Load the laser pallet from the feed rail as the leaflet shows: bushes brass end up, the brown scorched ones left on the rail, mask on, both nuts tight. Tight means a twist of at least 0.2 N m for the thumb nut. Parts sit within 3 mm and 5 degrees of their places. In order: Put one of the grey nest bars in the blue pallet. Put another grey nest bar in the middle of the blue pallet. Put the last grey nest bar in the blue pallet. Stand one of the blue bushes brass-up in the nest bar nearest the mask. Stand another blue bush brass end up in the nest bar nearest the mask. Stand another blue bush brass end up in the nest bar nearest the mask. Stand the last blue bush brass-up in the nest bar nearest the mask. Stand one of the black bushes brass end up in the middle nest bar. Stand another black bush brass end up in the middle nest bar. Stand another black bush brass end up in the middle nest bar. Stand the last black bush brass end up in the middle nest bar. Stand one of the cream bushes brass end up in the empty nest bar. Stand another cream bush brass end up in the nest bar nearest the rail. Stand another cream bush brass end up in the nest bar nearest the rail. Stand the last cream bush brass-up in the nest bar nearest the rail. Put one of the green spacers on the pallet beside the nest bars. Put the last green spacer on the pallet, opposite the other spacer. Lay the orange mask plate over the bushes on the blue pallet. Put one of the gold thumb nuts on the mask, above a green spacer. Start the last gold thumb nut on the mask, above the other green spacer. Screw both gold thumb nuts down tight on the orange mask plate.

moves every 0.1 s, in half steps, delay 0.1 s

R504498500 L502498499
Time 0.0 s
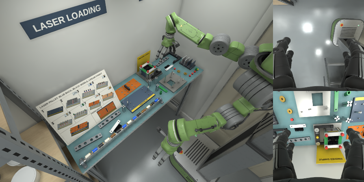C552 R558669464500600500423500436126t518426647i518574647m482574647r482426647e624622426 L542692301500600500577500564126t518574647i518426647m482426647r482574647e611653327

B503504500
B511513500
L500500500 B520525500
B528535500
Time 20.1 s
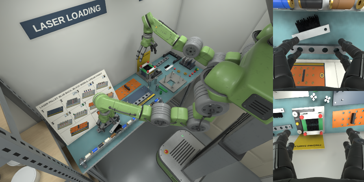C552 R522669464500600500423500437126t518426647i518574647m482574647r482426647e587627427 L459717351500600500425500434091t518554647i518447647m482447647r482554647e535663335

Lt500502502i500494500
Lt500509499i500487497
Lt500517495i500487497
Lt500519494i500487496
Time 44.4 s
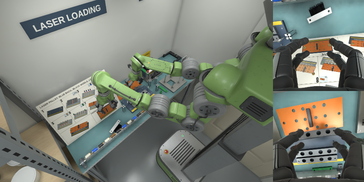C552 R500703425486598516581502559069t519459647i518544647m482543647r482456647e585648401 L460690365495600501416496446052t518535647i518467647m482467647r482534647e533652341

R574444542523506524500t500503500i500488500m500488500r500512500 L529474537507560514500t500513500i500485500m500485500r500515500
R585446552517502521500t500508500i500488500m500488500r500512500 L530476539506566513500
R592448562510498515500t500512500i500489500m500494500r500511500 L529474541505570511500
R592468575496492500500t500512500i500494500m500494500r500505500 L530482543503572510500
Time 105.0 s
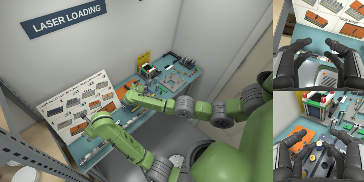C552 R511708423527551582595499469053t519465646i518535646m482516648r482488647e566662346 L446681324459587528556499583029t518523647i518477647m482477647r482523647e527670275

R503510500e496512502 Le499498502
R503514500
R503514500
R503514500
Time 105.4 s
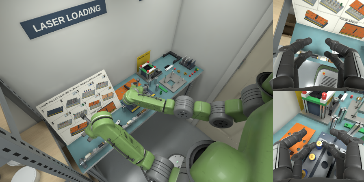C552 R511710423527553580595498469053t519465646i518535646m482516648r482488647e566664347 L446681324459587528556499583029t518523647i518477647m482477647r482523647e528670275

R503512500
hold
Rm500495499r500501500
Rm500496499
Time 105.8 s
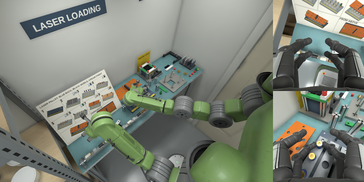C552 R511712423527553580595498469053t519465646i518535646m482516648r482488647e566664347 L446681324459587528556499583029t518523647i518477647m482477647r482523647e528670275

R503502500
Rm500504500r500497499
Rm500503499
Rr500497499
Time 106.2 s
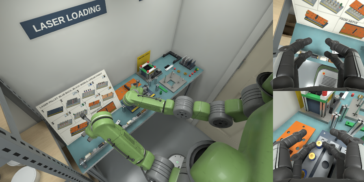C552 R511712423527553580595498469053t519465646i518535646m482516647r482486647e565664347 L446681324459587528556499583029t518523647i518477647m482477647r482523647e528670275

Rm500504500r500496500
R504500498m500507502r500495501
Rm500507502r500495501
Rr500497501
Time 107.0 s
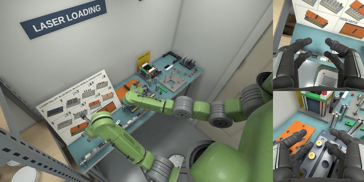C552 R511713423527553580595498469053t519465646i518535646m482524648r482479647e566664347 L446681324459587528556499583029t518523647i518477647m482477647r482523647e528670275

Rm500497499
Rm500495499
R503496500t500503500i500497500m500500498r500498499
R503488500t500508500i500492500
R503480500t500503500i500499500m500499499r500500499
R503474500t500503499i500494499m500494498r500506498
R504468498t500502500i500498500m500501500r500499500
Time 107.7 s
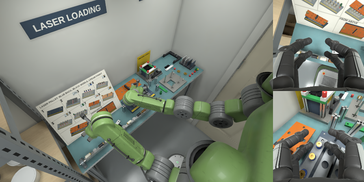C552 R511711423527553580595498470043t519471647i518530647m482522646r482478646e566664347 L446681324459587528556499583029t518523647i518477647m482477647r482523647e528670275

R504464491493502502500t500504500i500495500
R503464480485506506500t500504500i500496500
R505472464473512512500t500504500i500495500
R504480448463516519500i500496499m500496499r500505499
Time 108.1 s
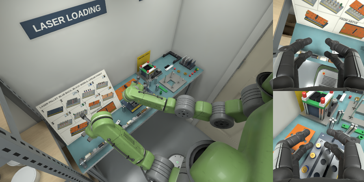C552 R511704421527558577595498468037t519474646i518526646m482522646r482478646e567661346 L446681324459587528556499583029t518523647i518477647m482477647r482523647e528670275

R508484433454520528500t500506498i500490497m500489497r500511497
R512488418449522531500t500501500i500499500m500499500r500501500
R516488409449520534500m500504501r500496501
R518484408450520535500i500504502m500507502r500493502
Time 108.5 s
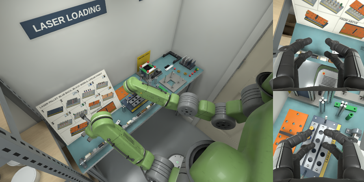C552 R512701406522584550589504455024t519479645i518519645m482516645r482484645e570656346 L446681324459587528556499583029t518523647i518477647m482477647r482523647e528670275

R519484406449520537500
R516488409449518537500
R513498420448520536500
R508510430445520536500
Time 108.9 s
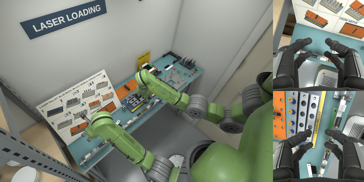C552 R515698384500599515580509441030t519477646i518523647m482522646r482477647e582659345 L446681324459587528556499583029t518523647i518477647m482477647r482523647e527670275

R502526448447518533500
R498542463453516529500
R496554479465512523500
R497556490475510516500
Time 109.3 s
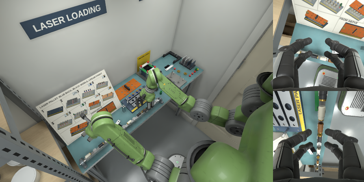C552 R514704371475595480570503429030t519477646i518523647m482523646r482477647e591671346 L446681324459587528556499583029t518523647i518477647m482477647r482523647e527670275

R499546494486506509500
R502534497494502505500
R501518498
hold
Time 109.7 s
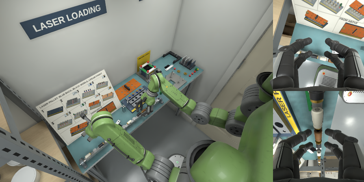C552 R513714369467589470567500426030t519477646i518523647m482523646r482477647e595679346 L446681324459587528556500583029t518523647i518477647m482477647r482523647e527670275

hold
hold
Rm500497501r500503501
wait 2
Rm500496500r500504500
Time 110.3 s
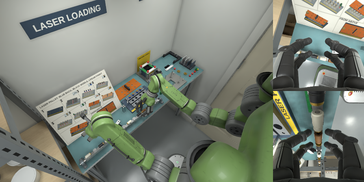C552 R513714369466589470567500426030t519477646i518523647m482521647r482479647e595680346 L446681324459587528556500583029t518523647i518477647m482477647r482523647e527670275

Rm500496500r500504500
Rm500496500r500504500
Rm500496500r500505500
Rm500495499r500505499
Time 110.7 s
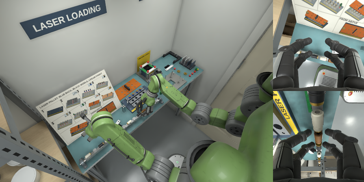C552 R513714369466589470567500426030t519477646i518523647m482517647r482483648e595680346 L446681324459587528556499583029t518523647i518477647m482477647r482523647e527670275

Rm500495499r500505499
Rm500494499r500506498
Rr500507497
Rm500493498
hold
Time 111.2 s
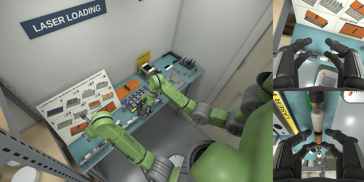C552 R513714369466589470567500426030t519477646i518523647m482515648r482486647e595680346 L446681324459587528556500583029t518523647i518477647m482477647r482523647e527670275

hold
Rr500506498
R503498500
R503492500
R503482500
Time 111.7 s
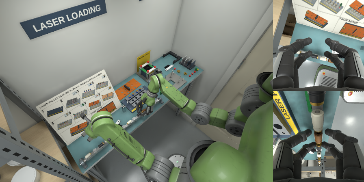C552 R513714369466589470567500426030t519477646i518523647m482515648r482486647e595680346 L446681324459587528556500583029t518523647i518477647m482477647r482523647e527670275

R503466502503498500500m500494498r500504500
R505452506506496495500m500493498
R509448522518490486500
R512454537534482478500r500506498
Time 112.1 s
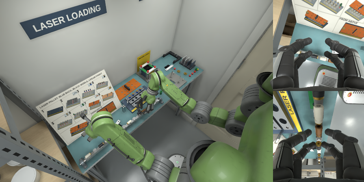C552 R513708370468590471568501426030t519477646i518523647m482514648r482485648e594676347 L446681324459587528556500583029t518523647i518477647m482477647r482523647e527670275

R511466548545476471500m500493498
R510478556553470467500
R506484558557466465500
R499486557557464465500
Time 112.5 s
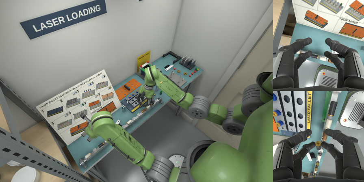C552 R516700381490599498580507441030t519477646i518523647m482513648r482485648e586664347 L446681324459587528556500583029t518523647i518477647m482477647r482523647e527670275

R494488558557464468500
R494492558559464469500
R498498562561466473500
R501504564563466477500e511532476
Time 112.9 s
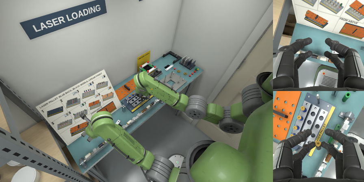C552 R515698396509592539594504467030t519477646i518523647m482513648r482485648e579659343 L446681324459587528556500583029t518523647i518477647m482477647r482523647e528670275

R507512560559470482500e527546478 Le500496500
R510520556554472488500
R512530550545476494500
R511536538535482497500
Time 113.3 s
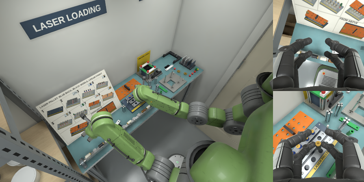C552 R516700410507566575600500490030t519477646i518523647m482513648r482485648e584668339 L446681324459587528556499583029t518523647i518477647m482477647r482523647e528669274

R509536522523488500500
R506530509512494501500
R505516504
hold
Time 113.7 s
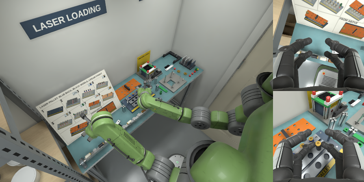C552 R517706416501552586600499499030t519477646i518523647m482513648r482485648e590676337 L446681324459587528556499583029t518523647i518477647m482477647r482523647e528669274

R503502500
hold
R503500500502498501500
R503500500503500502500
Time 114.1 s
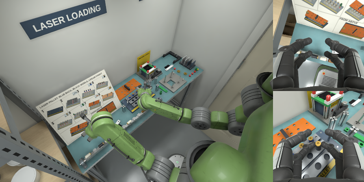C552 R517707416501551586600499500030t519477646i518523647m482513648r482485648e590677337 L446681324459587528556499583029t518523647i518477647m482477647r482523647e528669274

R504504498504500505500
R504508498
R503510500
R502512501
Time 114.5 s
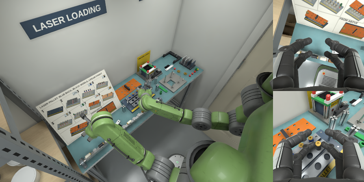C552 R517709416499550587600502500030t519477646i518523647m482513648r482485648e591678337 L446681324459587528556499583029t518523647i518477647m482477647r482523647e528669274

R503516500
R503514500
R501510498
hold
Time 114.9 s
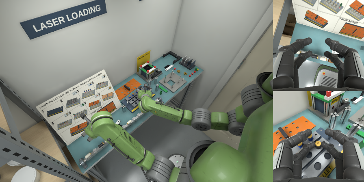C552 R517712416499549587600502500030t519477646i518523647m482513648r482485648e591679337 L446681324459587528556499583029t518523647i518477647m482477647r482523647e528669274

R503504500
hold
hold
R503502500m500495498r500503499
Rm500498500r500501500
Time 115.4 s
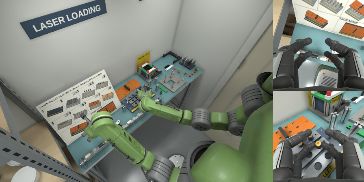C552 R517712416499549587600502500030t519477646i518523647m482513648r482485648e591679337 L446681324459587528556499583029t518523647i518477647m482477647r482523647e528669274

Rm500501500r500499500
R503500500t500498500i500502500r500499500
R503498500t500497500i500503500m500502500r500498500
R503496500m500502500r500498500
R503488500t500499500i500501500m500502500
R502478497t500502500i500498500m500505499r500496499
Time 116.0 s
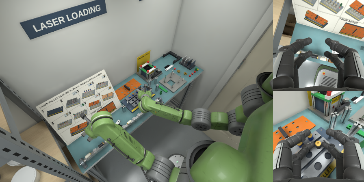C552 R517712416499550587600502500035t519474646i518525647m482516648r482482648e591679337 L446681324459587528556499583029t518523647i518477647m482477647r482523647e528669274

R498468486494504501500t500503500m500508499r500494499
R492460474486508499500r500495499
R483454457474512498500
R476454439463516499500
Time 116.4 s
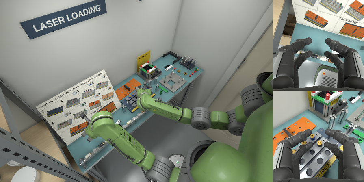C552 R516705412503556583600501496030t519477646i518523647m482523647r482477647e589676337 L446681324459587528556500583029t518523647i518477647m482477647r482523647e528669274

R467456422455518503500m500500499
R461460410448522508500
R459466406446524514500
R457476404447524523500
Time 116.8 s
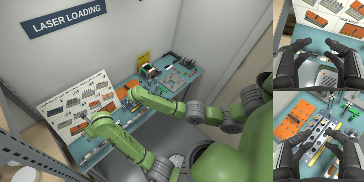C552 R508697394510581558598502481030t519477646i518523647m482523646r482477647e577662338 L446681324459587528556500583029t518523647i518477647m482477647r482523647e528669274

R457486404451528528500
R459492406454530530500
R459498406455532533500
R458506407456534534500
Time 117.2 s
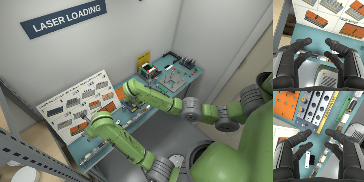C552 R498695372499597526590512459030t519477646i518523647m482523646r482477647e571656338 L446681324459587528556500583029t518523647i518477647m482477647r482523647e528669274

R456516409457534530500
R458524410455532526500
R461534420456528522500
R464546432458522516500e502536504
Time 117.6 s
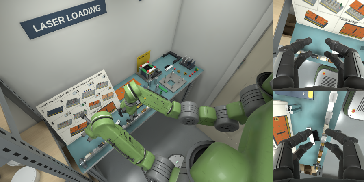C552 R487699351482598497574512434030t519477646i518523647m482523646r482477647e570663338 L446681324459587528556499583029t518523647i518477647m482477647r482523647e528669274

R474556452466514509500
R486556472478506506500
R494546488488502503500
R499532494
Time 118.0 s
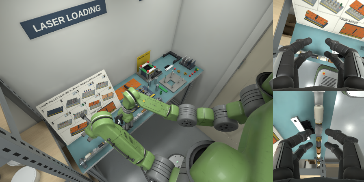C552 R481711341476595478568501427030t519477646i518523647m482523646r482477647e570670338 L446681324459587528556499583029t518523647i518477647m482477647r482523647e528669274

R501518498
hold
R504500501499502502500
hold
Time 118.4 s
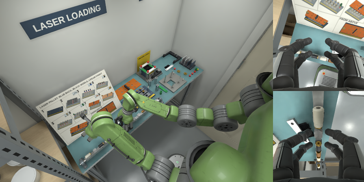C552 R481714341475594477568500427030t519477646i518523647m482523646r482477647e570672338 L446681324459587528556499583029t518523647i518477647m482477647r482523647e528669274

R503498500
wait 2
Rm500497501r500503501
hold
Rr500503501
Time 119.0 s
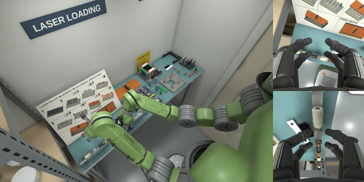C552 R481714341475594477567500426030t519477646i518523647m482523646r482477647e570672338 L446681324459587528556499583029t518523647i518477647m482477647r482523647e528669274

Rm500497501r500505500
Rm500497500r500505499
Rm500496500r500505499
Rm500496500r500505499
